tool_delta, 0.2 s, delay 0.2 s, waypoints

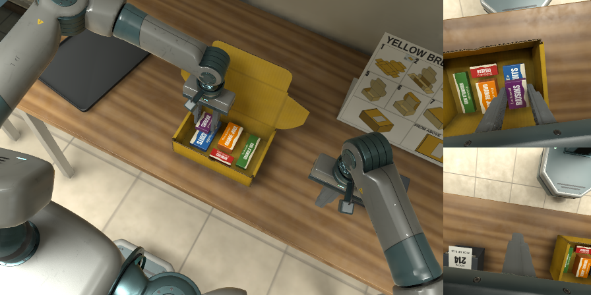R 316 883 309, -1 100 0, -90 0 44, 0. L 40 996 576, -1 100 0, -91 -1 42, 41. Base. Camera 1861, 8 89 45, 100 -9 0

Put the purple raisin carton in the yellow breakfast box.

R500501500 L500494551501499501495 B500500500
